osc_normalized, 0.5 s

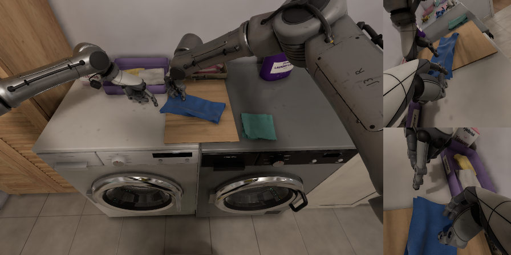R 745 56 45, -7 -21 -98, 66 73 -20, 35, tips 14 25 134, 25 76 135, 6 76 135, -11 77 132. L 679 211 55, -2 4 -100, -31 95 4, 0, tips 27 -85 101, 31 -119 131, 6 -44 70, -11 -40 63. Base. Head 0 49. Camera 135 2 548, 66 0 -76, 0 -100 0

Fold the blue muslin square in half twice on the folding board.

[-0.004, 0.001, 0.046, 0.000, 0.000, 0.000, 0.32, 0.000, 0.000, 0.000, 0.000, 0.000, 0.000, 0.000, 0.000, 0.000, 0.000, 0.000, 0.000, 0.001, 0.004, 0.041, 0.000, 0.000, 0.000, 1.00, 0.000, 0.000, 0.000, 0.000, 0.000, 0.000, 0.000, 0.000, 0.000, 0.000, 0.000, 0.000, 0.000, 0.000, 0.000, 0.000, 0.000]
